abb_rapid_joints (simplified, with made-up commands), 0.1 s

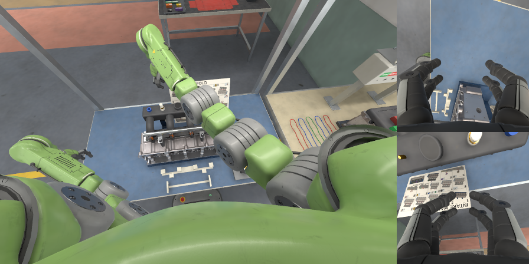R joints -27 59 11 36 132 122 84, 679 82 385, 16 -4 -99, 18 98 -1, 25, tips 18 -20 147, 18 20 147, -18 20 146, -18 -20 146. L joints 52 -11 53 66 128 138 -94, 339 521 234, 0 -1 -100, 98 18 -1, 84, tips 18 50 146, 18 -50 147, -18 -50 147, -18 50 147. Torso joints 830. Base. Camera 103 -1 936, 44 -7 -89, -14 -99 1
T_ROB_R: MoveAbsJ [-27.3,59.5,10.6,36.0,131.8,121.7,84.2], v10, fine, tool0;
T_ROB_R: g_MoveTo 24.6;
T_ROB_R: Set_thumb [18.3,-20.3,146.7];
T_ROB_R: Set_index [18.4,20.2,146.5];
T_ROB_R: Set_middle [-18.4,19.9,146.5];
T_ROB_R: Set_ring [-18.4,-19.8,146.5];
T_ROB_L: MoveAbsJ [51.7,-11.3,53.2,66.1,127.5,138.4,-93.8], v10, fine, tool0;
T_ROB_L: g_MoveTo 83.8;
T_ROB_L: Set_thumb [18.4,50.2,146.3];
T_ROB_L: Set_index [18.4,-49.7,146.9];
T_ROB_L: Set_middle [-18.4,-49.8,146.9];
T_ROB_L: Set_ring [-18.4,50.4,146.7];
Set_torso [829.9];
Set_base [0.0,0.0,0.0];

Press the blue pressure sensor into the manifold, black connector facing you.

T_ROB_R: MoveAbsJ [-27.2,59.2,10.9,36.2,131.8,121.8,84.2], v40, fine, tool0;
T_ROB_R: g_MoveTo 24.5;
T_ROB_R: Set_thumb [18.3,-20.7,146.8];
T_ROB_R: Set_index [18.4,20.1,146.6];
T_ROB_R: Set_middle [-18.4,20.0,146.4];
T_ROB_R: Set_ring [-18.4,-19.9,146.4];
T_ROB_L: MoveAbsJ [51.8,-11.6,53.3,66.4,127.5,138.4,-93.8], v40, fine, tool0;
T_ROB_L: g_MoveTo 84.3;
T_ROB_L: Set_thumb [18.4,50.0,146.3];
T_ROB_L: Set_index [18.4,-50.0,146.9];
T_ROB_L: Set_middle [-18.4,-50.1,146.9];
T_ROB_L: Set_ring [-18.4,50.5,146.7];
